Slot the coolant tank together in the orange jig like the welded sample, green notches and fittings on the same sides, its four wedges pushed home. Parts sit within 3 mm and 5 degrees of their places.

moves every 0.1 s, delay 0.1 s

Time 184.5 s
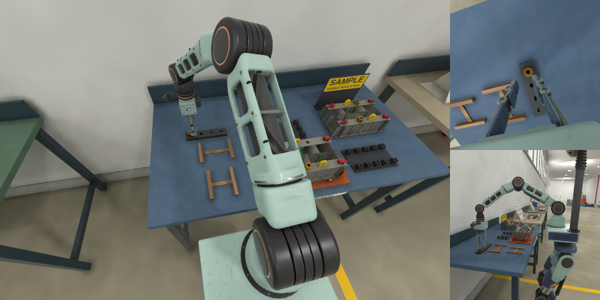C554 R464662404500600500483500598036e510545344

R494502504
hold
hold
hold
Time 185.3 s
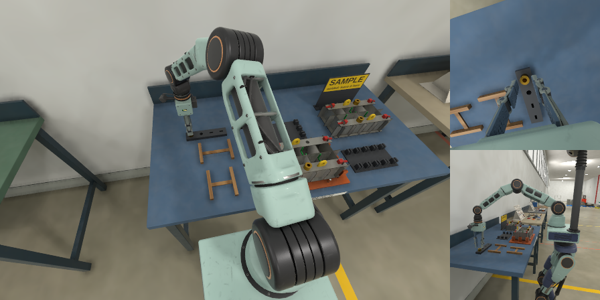C554 R461665406500600501483499598036e506549345

R499514500
R500508500
hold
R500501500
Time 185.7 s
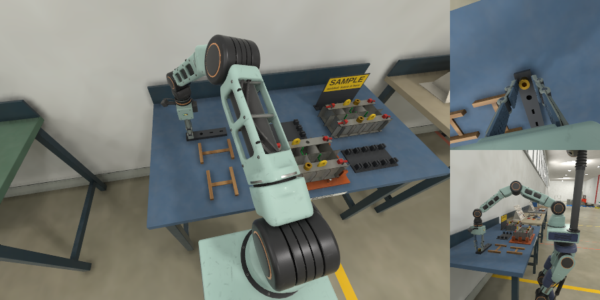C554 R461670406500600501483499598036e505553347

R500500500500500500464
R500500500
hold
hold
hold
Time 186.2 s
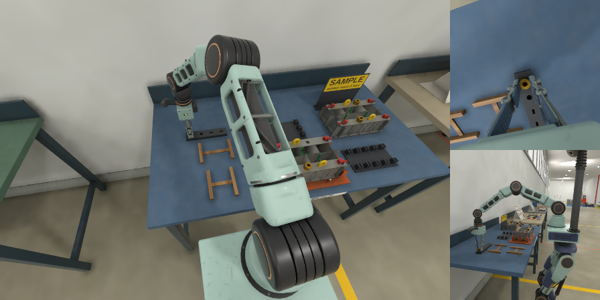C554 R461671406500600501483499598024e505553347

hold
hold
hold
R500487500
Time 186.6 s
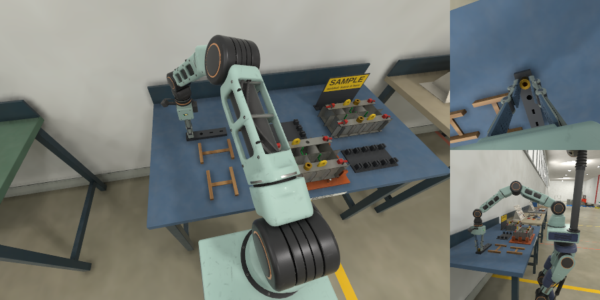C554 R461671406500600500483500598024e505553347

R504474500
R522470496
R541475491e532468491
R554479488
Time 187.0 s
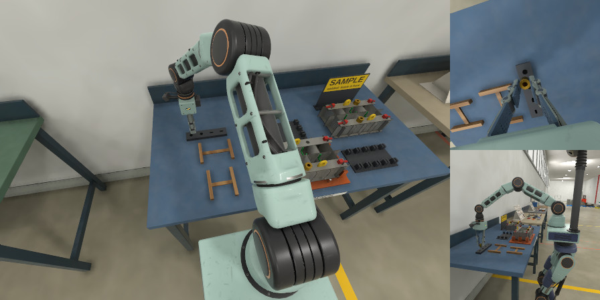C554 R467661405500600502483498598024e509546344

R559482487
R561485486
R562485486
R560485486
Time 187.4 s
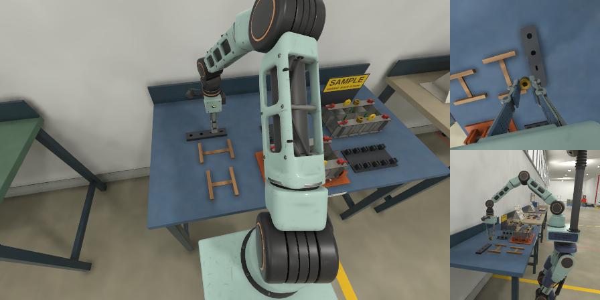C554 R496653398499600502482498598024e529529336

R562485486
R561485487
R561485487
R560485486
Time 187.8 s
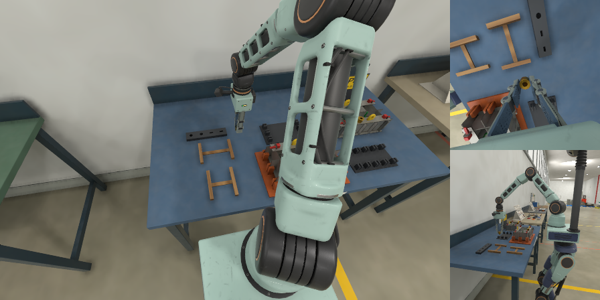C554 R520647393500600501482499598024e540523328

R560485486
R561485487
R562486487
R561486487
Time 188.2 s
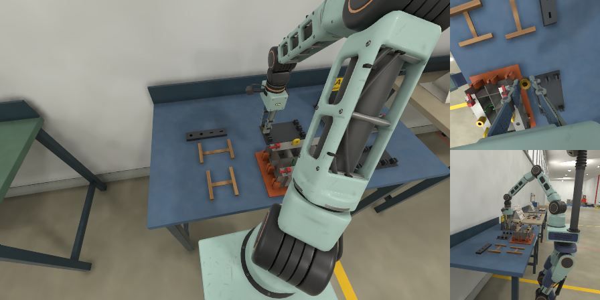C554 R547640386500600501482499598024e552517318

R562486486
R561489486
R561496487
R552511489
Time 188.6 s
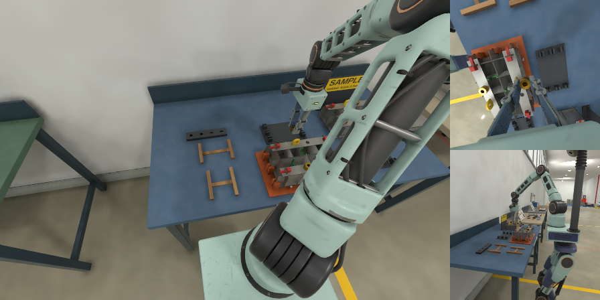C554 R574635380500600501482499598024e561515309

R540524492
R523527495
R510521498
R502511499
